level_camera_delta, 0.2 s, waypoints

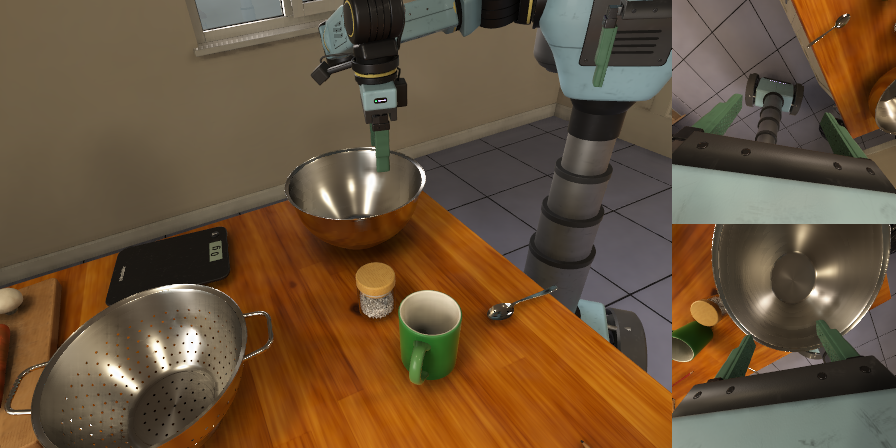R 40 317 639, 0 100 1, -2 -1 100, 86. L 389 203 544, 0 100 0, -93 0 38, 110. Camera 511, -6 58 81, 99 11 0

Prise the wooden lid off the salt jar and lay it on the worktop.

R498500478499522500500 L507500503500500500500
